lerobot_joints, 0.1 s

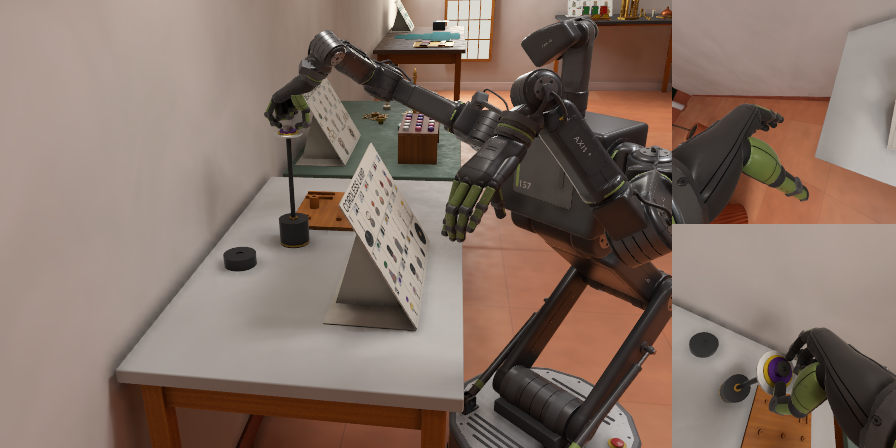R joints 131 60 -103 86 71 -104 69, 493 -460 301, 0 0 -100, 57 -82 0, 20, tips 17 22 106, 17 72 108, 7 43 71, -9 40 62, -21 40 56. L joints 87 30 -36 89 51 -115 33, 549 215 296, 0 0 -100, -100 0 0, 96, tips 15 12 123, 21 -106 124, 4 -106 125, -13 -107 122, -28 -104 102. Torso joints 283. Base. Camera 1267 873 708, -51 -76 -40, -82 57 -3
{"right_j1.pos": 131.3, "right_j2.pos": 60.5, "right_j3.pos": -103.4, "right_j4.pos": 85.8, "right_j5.pos": 70.9, "right_j6.pos": -104.1, "right_j7.pos": 69.3, "right_grip.pos": 21, "right_thumb_x.pos": 16.9, "right_thumb_y.pos": 22.4, "right_thumb_z.pos": 106.4, "right_index_x.pos": 17.1, "right_index_y.pos": 71.9, "right_index_z.pos": 107.6, "right_middle_x.pos": 6.7, "right_middle_y.pos": 43.2, "right_middle_z.pos": 70.5, "right_ring_x.pos": -9.3, "right_ring_y.pos": 40.4, "right_ring_z.pos": 62.1, "right_little_x.pos": -21.4, "right_little_y.pos": 39.7, "right_little_z.pos": 55.8, "left_j1.pos": 87.0, "left_j2.pos": 29.8, "left_j3.pos": -36.1, "left_j4.pos": 88.6, "left_j5.pos": 51.3, "left_j6.pos": -114.6, "left_j7.pos": 33.3, "left_grip.pos": 100, "left_thumb_x.pos": 15.0, "left_thumb_y.pos": 12.0, "left_thumb_z.pos": 123.1, "left_index_x.pos": 21.1, "left_index_y.pos": -105.6, "left_index_z.pos": 124.2, "left_middle_x.pos": 4.0, "left_middle_y.pos": -106.2, "left_middle_z.pos": 125.3, "left_ring_x.pos": -12.6, "left_ring_y.pos": -106.9, "left_ring_z.pos": 121.5, "left_little_x.pos": -28.1, "left_little_y.pos": -104.4, "left_little_z.pos": 102.2, "t1.pos": 283.3, "forward.pos": 0.0, "left.pos": 0.0, "turn_left.pos": 0.0}

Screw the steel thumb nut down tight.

{"right_j1.pos": 131.0, "right_j2.pos": 63.4, "right_j3.pos": -101.5, "right_j4.pos": 86.9, "right_j5.pos": 72.6, "right_j6.pos": -99.4, "right_j7.pos": 59.1, "right_grip.pos": 21, "right_thumb_x.pos": 16.9, "right_thumb_y.pos": 22.3, "right_thumb_z.pos": 106.2, "right_index_x.pos": 17.4, "right_index_y.pos": 72.3, "right_index_z.pos": 107.6, "right_middle_x.pos": 6.7, "right_middle_y.pos": 43.2, "right_middle_z.pos": 73.8, "right_ring_x.pos": -10.4, "right_ring_y.pos": 40.0, "right_ring_z.pos": 64.9, "right_little_x.pos": -21.5, "right_little_y.pos": 39.9, "right_little_z.pos": 58.1, "left_j1.pos": 87.0, "left_j2.pos": 29.8, "left_j3.pos": -36.1, "left_j4.pos": 88.7, "left_j5.pos": 51.3, "left_j6.pos": -114.7, "left_j7.pos": 33.4, "left_grip.pos": 100, "left_thumb_x.pos": 15.0, "left_thumb_y.pos": 12.0, "left_thumb_z.pos": 123.1, "left_index_x.pos": 21.1, "left_index_y.pos": -105.6, "left_index_z.pos": 124.2, "left_middle_x.pos": 3.9, "left_middle_y.pos": -106.2, "left_middle_z.pos": 125.3, "left_ring_x.pos": -12.6, "left_ring_y.pos": -106.9, "left_ring_z.pos": 121.5, "left_little_x.pos": -28.1, "left_little_y.pos": -104.4, "left_little_z.pos": 102.2, "t1.pos": 283.3, "forward.pos": -0.1, "left.pos": -0.1, "turn_left.pos": 0.0}
